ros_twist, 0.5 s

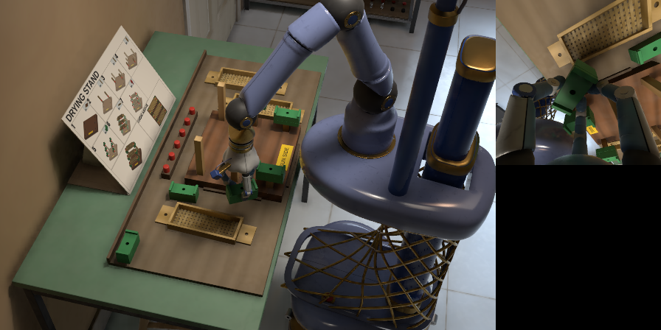R 320 291 138, 0 4 -100, 63 -78 -3, 31, tips 0 -31 147, 14 14 143, -14 14 143. Base. Camera -87 1312 1420, 24 -63 -74, -93 -36 0

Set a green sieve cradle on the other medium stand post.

twist: {linear: {x: 0.077, y: -0.141, z: 0.056}, angular: {x: 0.02, y: 0.03, z: -0.71}}
gripper: {position: 0.016}
thumb: {thumb_x: 0.000, thumb_y: 0.000, thumb_z: 0.000}
index: {index_x: 0.000, index_y: 0.000, index_z: 0.000}
middle: {middle_x: 0.000, middle_y: 0.000, middle_z: 0.000}
cmd_vel: {linear: {x: 0.000, y: 0.000}, angular: {z: 0.000}}
